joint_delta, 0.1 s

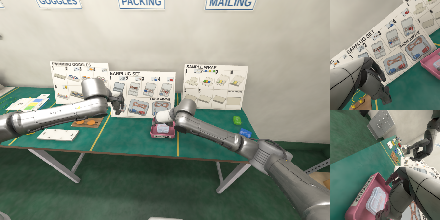R joints 46 28 -57 108 46 -60 -18, 610 48 58, 36 2 -93, 4 100 3, 54, tips 11 3 134, 17 99 135, 7 47 80, -11 44 71. L joints 47 67 -55 125 41 -74 69, 623 275 154, 0 0 -100, -100 1 0, 6, tips 17 -35 123, 19 -67 124, 7 -47 80, -11 -44 71. Torso joints 673. Base. Head 3 43. Camera 138 6 627, 73 4 -68, 6 -100 0

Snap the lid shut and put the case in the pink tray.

R536512521528555455526505t499496500i499505500m500500500r500500500 L500500500500500500500501t500500500i500500500m500500499r500500500 B500500500
